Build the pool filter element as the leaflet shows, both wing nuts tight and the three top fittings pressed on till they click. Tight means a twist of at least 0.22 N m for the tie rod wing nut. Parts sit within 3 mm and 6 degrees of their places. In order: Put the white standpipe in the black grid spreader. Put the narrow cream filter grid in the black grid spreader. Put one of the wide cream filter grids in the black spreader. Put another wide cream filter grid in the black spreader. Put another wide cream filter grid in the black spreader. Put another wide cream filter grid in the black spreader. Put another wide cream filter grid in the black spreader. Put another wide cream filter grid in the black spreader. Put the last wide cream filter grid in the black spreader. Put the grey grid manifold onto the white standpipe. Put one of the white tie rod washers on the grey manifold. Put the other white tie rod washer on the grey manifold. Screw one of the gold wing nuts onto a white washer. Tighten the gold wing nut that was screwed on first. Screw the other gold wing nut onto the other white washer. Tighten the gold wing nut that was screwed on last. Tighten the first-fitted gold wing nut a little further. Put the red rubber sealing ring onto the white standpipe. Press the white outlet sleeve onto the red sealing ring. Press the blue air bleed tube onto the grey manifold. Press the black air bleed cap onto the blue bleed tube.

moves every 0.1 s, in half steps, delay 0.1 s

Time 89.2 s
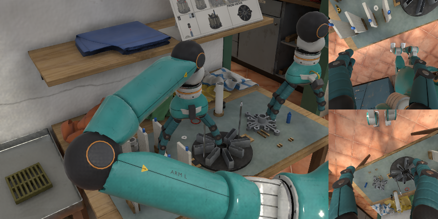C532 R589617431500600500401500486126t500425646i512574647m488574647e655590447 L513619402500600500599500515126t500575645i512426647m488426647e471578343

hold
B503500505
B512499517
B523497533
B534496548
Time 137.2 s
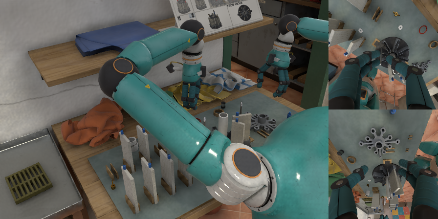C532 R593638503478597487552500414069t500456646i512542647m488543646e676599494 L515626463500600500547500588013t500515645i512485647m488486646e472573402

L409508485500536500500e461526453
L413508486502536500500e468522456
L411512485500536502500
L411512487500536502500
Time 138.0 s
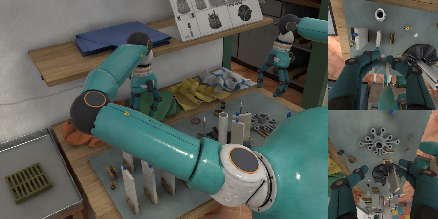C532 R593638503478597487552500414069t500456646i512542647m488543646e676599494 L479632457500600500584500554013t500515645i512485647m488486646e460584385

L485526499
L496518501
L500506500
hold
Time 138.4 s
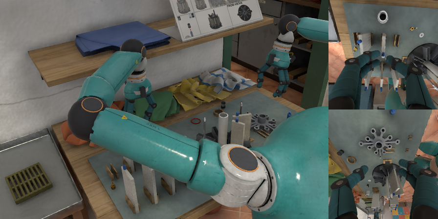C532 R593638503478597487552500414069t500456646i512542647m488543646e676599494 L477635457500600500586500552013t500515645i512485647m488486646e459585384

hold
L500510502t500505501i500495500m500495501
L500520502t500506501m500494501
L500532500t500505500
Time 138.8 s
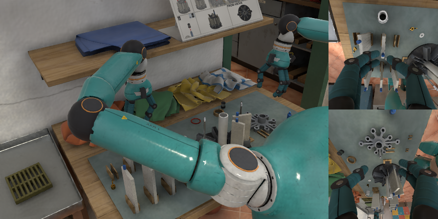C532 R593638503478597487552500414069t500456646i512542647m488543646e676599494 L477637457500600500586500552017t500518645i512483647m488484647e459585384

L498540498e498506498
L498544500m500499500
L500542500
L502532500
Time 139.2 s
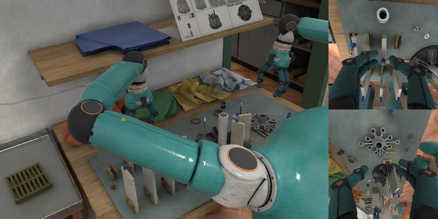C532 R593638503478597487552500414069t500456646i512542647m488543646e676599494 L477645457500600500586500552024t500521645i512480647m488480647e459587384

L500520500
L500508500
hold
hold
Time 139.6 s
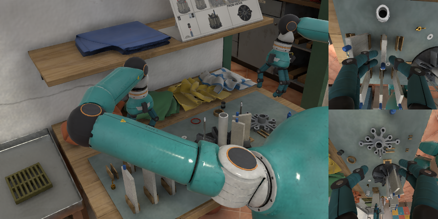C532 R593638503478597487552500414069t500456646i512542647m488543646e676599494 L477649457500600500586500552024t500521645i512480647m488480647e458589384

Lt500496500i500504500m500505500
Li500505500m500506500
Lt500496500i500505500m500506500
Lt500496501i500505500m500506500
Lt500496501i500505500m500506500
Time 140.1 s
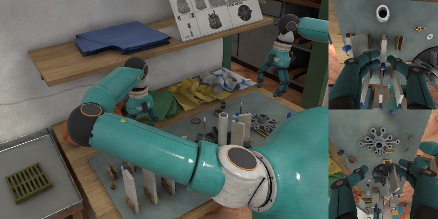C532 R593638503478597487552500414069t500456646i512542647m488543646e676599494 L477649457500600500586500552013t500517645i512486647m488486647e458589384

Lt500495500i500505500m500506500
Lt500494500i500506500m500506500
Lt500499499i500506500m500501499
L500502500t500494497i500504498m500506497
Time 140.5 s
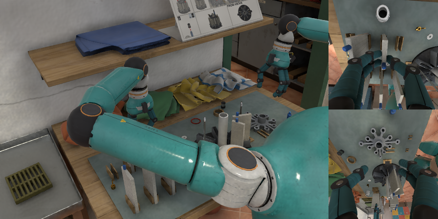C532 R593638503478597487552500414069t500456646i512542647m488543646e676599494 L477649457500600500586500552007t500514647i512490648m488490648e458589384

Lt500484492i500510494m500513494
Lt500475487i500516491m500519491
Lt500474486i500518491m500520490
hold
hold
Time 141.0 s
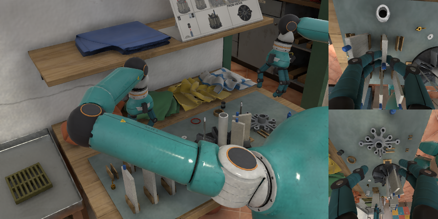C532 R593638503478597487552500414069t500456646i512542647m488543646e676599494 L477649457500600500586500552004t500512645i512491646m488491647e458589384

L500480500
L500458500
L504434499500492500500
L508418500500482500500
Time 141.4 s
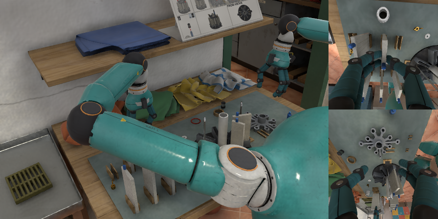C532 R593638503478597487552500414069t500456646i512542647m488543646e676599494 L477643457500600500585500552004t500512645i512491646m488491647e458588384

L510416500500474500500
L512420499500468500500e516464507
L514424499498464500500e518464508
L516430498498464500500e518468508
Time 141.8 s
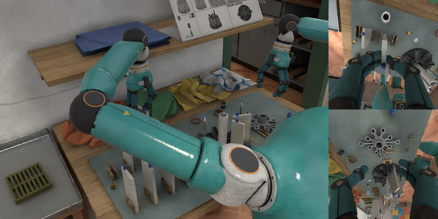C532 R593638503478597487552500414069t500456646i512542647m488543646e676599494 L479625457500600501573500569004t500512645i512491646m488491647e461582385

L520442498500464500500
L523450495500464500500
L527464492500464500500
L531472491500464500500
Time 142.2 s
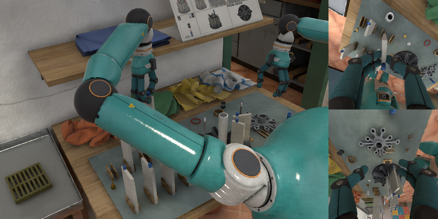C532 R593638503478597487552500414069t500456646i512542647m488543646e676599494 L484613456500600500551500586004t500512645i512491646m488491647e464576386

L533478491500464500500
L535484490500464500500
L534488488500464500500
L536492488500464498500
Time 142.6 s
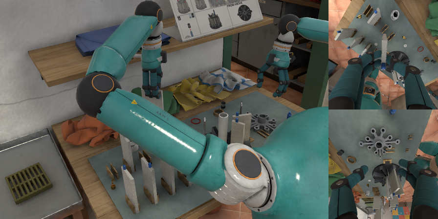C532 R593638503478597487552500414069t500456646i512542647m488543646e676599494 L491609454499600500526500597004t500512645i512491646m488491647e466572386

L538496487500464498500
L538498487500464500500e509482496
L540498487500464500500e511480495
L540498487500464500500
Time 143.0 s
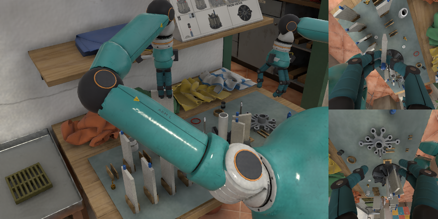C532 R593638503478597487552500414069t500456646i512542647m488543646e676599494 L499608451500600500499500600004t500512645i512491646m488491647e468569386

L538500487500464498500
L538498487500464498500
L540498487500464500500
L540498487500464500500
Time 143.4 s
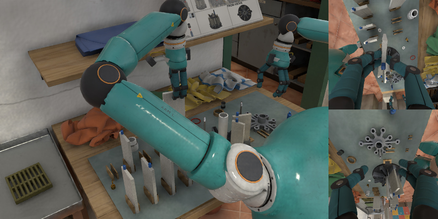C532 R593638503478597487552500414069t500456646i512542647m488543646e676599494 L508608448500600500472500596004t500512645i512491646m488491647e470566385

L540498487498464500500
L538500487500464500500
L541502489500464498500e508494510
L541506493500464498500e508496517
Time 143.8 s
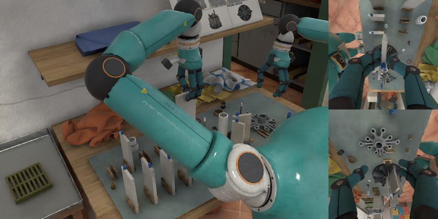C532 R593638503478597487552500414069t500456646i512542647m488543646e676599494 L516608445500600500447500585004t500512645i512491646m488491647e472563386

L545516500498464498500e508502529
L551528509498466498500e512504536
L550548524498472498500
L547562537500478498500
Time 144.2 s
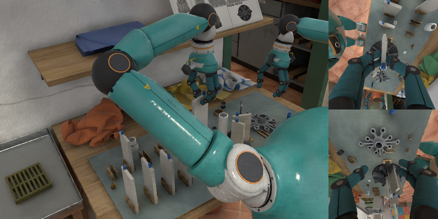C532 R593638503478597486552500414069t500456646i512542647m488543646e676600494 L528614447501600499426501567004t500512645i512491646m488491647e476563394

L542568540499484496500
L537572539499488496500
L525568529500494498500
L516562519
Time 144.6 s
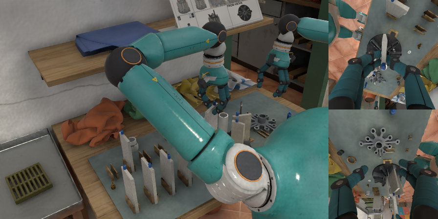C532 R593638503478597487552500414069t500456646i512542647m488543646e676600494 L535627454503600498420503560004t500512645i512491646m488491647e479565403

L508548510
L503534505
L500518502
hold
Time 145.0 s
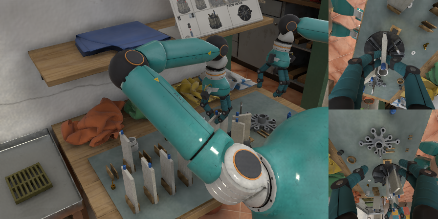C532 R593638503478597487552500414069t500456646i512542647m488543646e676600494 L537637456503600498420503560004t500512645i512491646m488491647e480569409

L500500500500498500500
hold
L500498500
hold
hold
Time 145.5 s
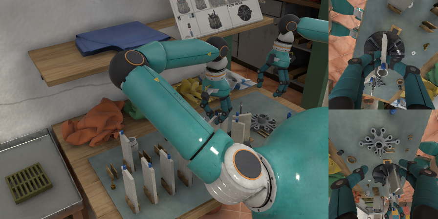C532 R593638503478597487552500414069t500456646i512542647m488543646e676600494 L537637456503600498419503559004t500512645i512491646m488491647e480570409

L500502500
L500504500502502500500
L498508500t500476487i500519490m500520490
L498510500
L498512500500500502500
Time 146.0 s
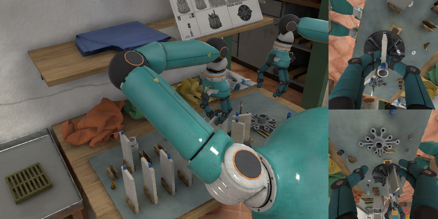C532 R593638503478597487552500414069t500456646i512542647m488543646e676600494 L537638456503600499420503560004t500512645i512491646m488491647e479570409

L500512500
L502510500
L500508500
L500506500
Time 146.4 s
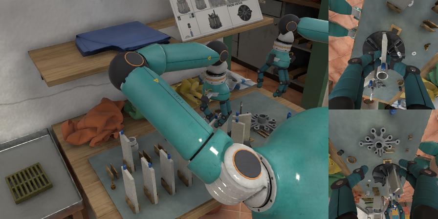C532 R593638503478597487552500414069t500456646i512542647m488543646e676600494 L537641457502600499420502560004t500512645i512491646m488491647e479571410

L500504500
hold
hold
L500500500
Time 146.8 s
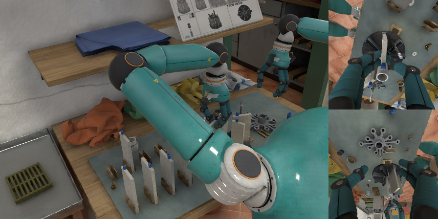C532 R593638503478597487552500414069t500456646i512542647m488543646e676600494 L537642457502600499420502560004t500512645i512491646m488491647e479571410

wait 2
L500504500
L500506500
L500510500e500498500
L500514500e500498502
L500516500
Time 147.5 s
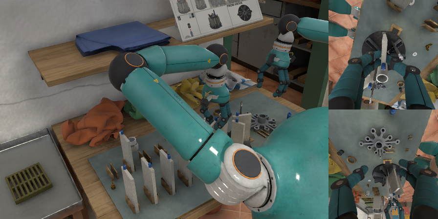C532 R593638503478597487552500414069t500456646i512542647m488543646e676599494 L537643457502600499420502560004t500512645i512491646m488491647e479571410

L500516500
L500512500
L500506500
hold
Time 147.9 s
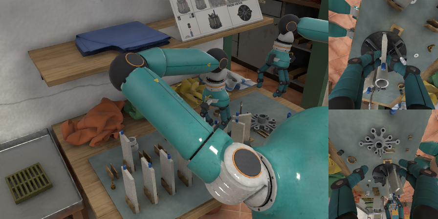C532 R593638503478597487552500414069t500456646i512542647m488543646e676599494 L537646457502600499420502560004t500512645i512491646m488491647e479572411

hold
L500500500
hold
Lt500482491i500514493m500516493
Lt500494498i500505498m500505498
Lt500501500i500499500m500499500
Lt500502500i500498500m500498500
Lt500503500i500497500m500497500
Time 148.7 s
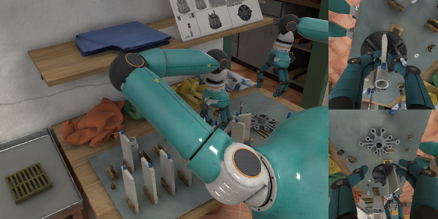C532 R593638503478597487552500414069t500456646i512542647m488543646e676599494 L537646456502600499420502560008t500514646i512489646m488489647e479572411

Lt500504500i500496500m500496500
Lt500507500i500493500m500492500
Lt500504500
hold
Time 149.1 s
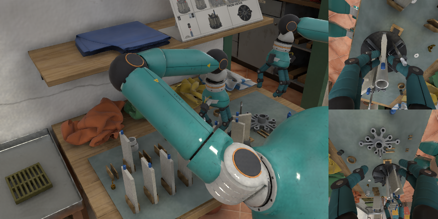C532 R593638503478597487552500414069t500456646i512542647m488543646e676599494 L537646456502600499420502560018t500519646i512484646m488484647e479572411

hold
hold
hold
hold
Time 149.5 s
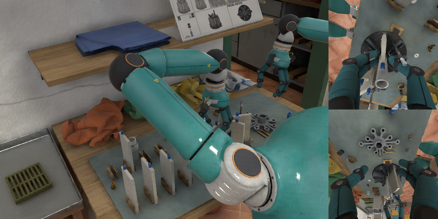C532 R593638503478597487552500414069t500456646i512542647m488543646e676599494 L537646456502600499420502560022t500520646i512481646m488481647e479572411

hold
hold
L500482500
L500460500
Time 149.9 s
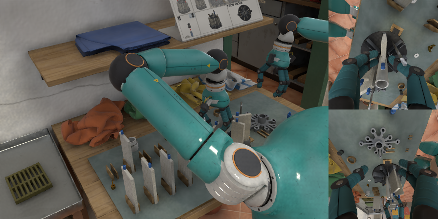C532 R593638503478597487552500414069t500456646i512542647m488543646e676599494 L537646456502600499420502560022t500520646i512481646m488481647e479572411

L500436500
L500424500500502500500
L485428499500512500500
L467446499500524500500
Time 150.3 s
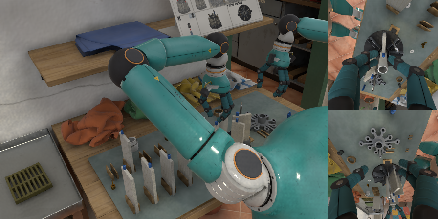C532 R593638503478597487552500414069t500456646i512542647m488543646e676599494 L537632456502600499421502561022t500520646i512481646m488481647e480568408

L454472498500532500500
L450490497500536500500
L451498499500536502500
L451498499500536502500e478512476
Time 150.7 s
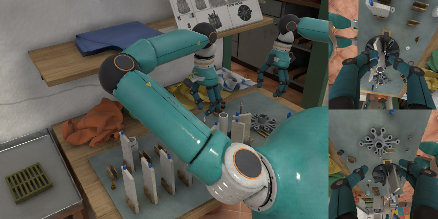C532 R593638503478597487552500414069t500456646i512542647m488543646e676599494 L527626456502600499438502579022t500520646i512481646m488481647e475569403

L451498499500536502500e480510476
L450498497500536500500
L452498496500536500500
L450498497500536502500
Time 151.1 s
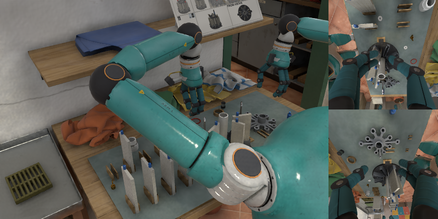C532 R593638503478597487552500414069t500456646i512542647m488543646e676599494 L516626455501600499462502592022t500520646i512481646m488481647e470572398

L451498499502536502500
L451498499502536502500
L451500499500536502500
L452502498500536500500
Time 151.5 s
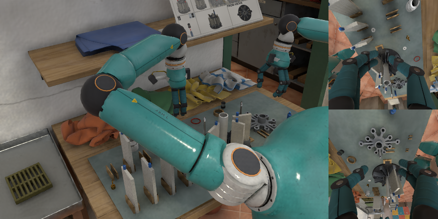C532 R593638503478597487552500414069t500456646i512542647m488543646e676599494 L504626455500600500491500600022t500520646i512481646m488481647e465577392

L452502498500536500500
L452502496500536502500
L454504498500536502500
L452504498500536500500
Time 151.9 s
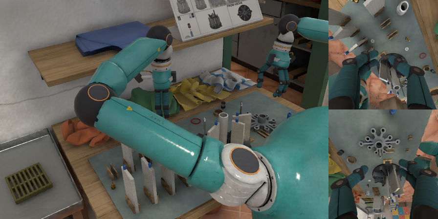C532 R593638503478597487552500414069t500456646i512542647m488543646e676599494 L494626455500600500518500598022t500520646i512481646m488481647e462580388

L452504496500536500500e492508481
L450506497500534500500e492506481
L451508499500536500500
L451508499500536500500
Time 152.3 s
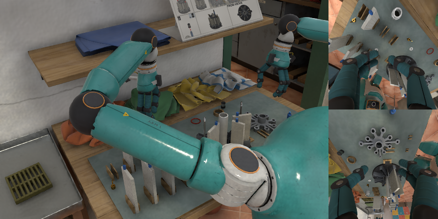C532 R593638503478597487552500414069t500456646i512542647m488543646e676599494 L484627454500600500541500591022t500520646i512481646m488481647e461582385

L452510498500536502500
L452508498500536502500
L452508496500536500500
L450508497500536500500
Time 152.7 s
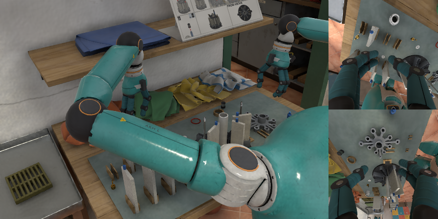C532 R593638503478597487552500414069t500456646i512542647m488543646e676599494 L472629454500600500566500575022t500520646i512481646m488481647e459585382

L451510499500536500500
L452516498500536500500
L461538500500528502500
L471558500500522502500
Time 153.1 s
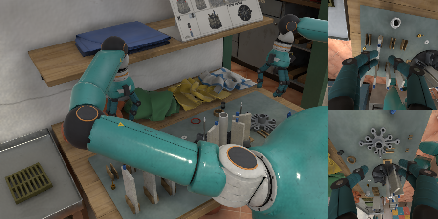C532 R593638503478597487552500414069t500456646i512542647m488543646e676599494 L462634453500600500583500556022t500520646i512481646m488481647e457589380

L484566500500512500500
L494562501e494516493
L500548500e497508497
L502534500
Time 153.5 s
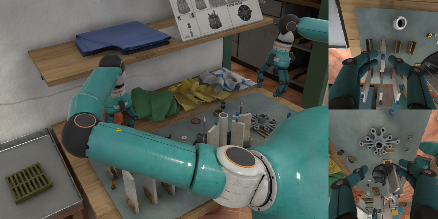C532 R593638503478597487552500414069t500456646i512542647m488543646e676599494 L460646453500600500586500552022t500520646i512481646m488481647e456592379

L502518500
hold
hold
Lt500495500i500504500m500505500
Li500505500m500506500
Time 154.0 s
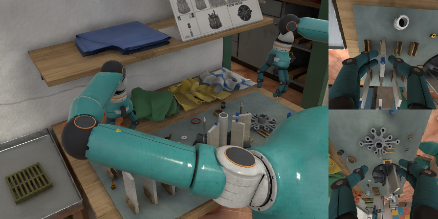C532 R593638503478597487552500414069t500456646i512542647m488543646e676599494 L460649453500600500586500552022t500520646i512481646m488481647e456593379

Lt500495500m500506500
Lt500495500i500505500m500506499
Lt500495500i500505500m500506499
Lt500495500i500505500m500506500
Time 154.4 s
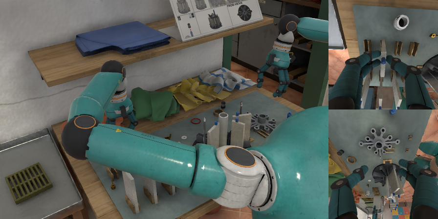C532 R593638503478597487552500414069t500456646i512542647m488543646e676599494 L460649453500600500586500552009t500513646i512487647m488488647e456593379

Lt500499500i500505500m500501500
Lt500490496i500506497m500507497
Lt500481490i500513494m500514493
Lt500474485i500518490m500519490
hold
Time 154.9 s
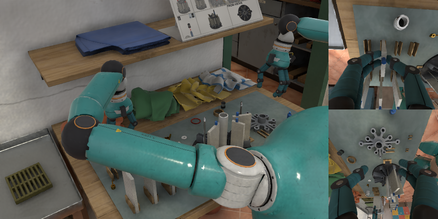C532 R593638503478597487552500414069t500456646i512542647m488543646e676599494 L460649453500600500586500552005t500511645i512490646m488490647e456593379

L500496500i500519491m500520490
L500480500
L500460502500502500500
L507444503500512500500
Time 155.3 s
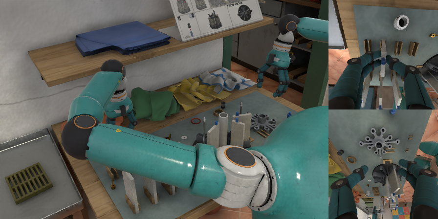C532 R593638503478597487552500414069t500456646i512542647m488543646e676599494 L460647453500600500586500552004t500511645i512490646m488490646e456593379

L515436505500522500500
L522446505500530500500
L526464507500536500500
L526476507500538500500
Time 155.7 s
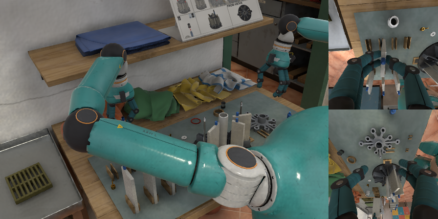C532 R593638503478597487552500414069t500456646i512542647m488543646e676599494 L463635454500600500592500539004t500511645i512490646m488490646e457589381

L526482507500536500500
L528486506500536500500
L530488506500536500500e507490511
L530490508500536498500e507490511
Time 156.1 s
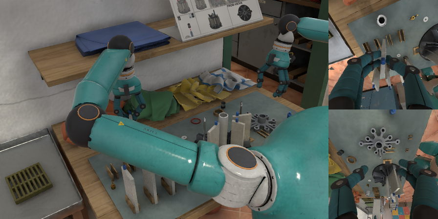C532 R593638503478597487552500414069t500456646i512542647m488543646e676599494 L469631456500600500599500512004t500511645i512490646m488490646e458588383

L530492508500536498500
L530494508500536500500
L530500506500536500500
L530498508500538500500
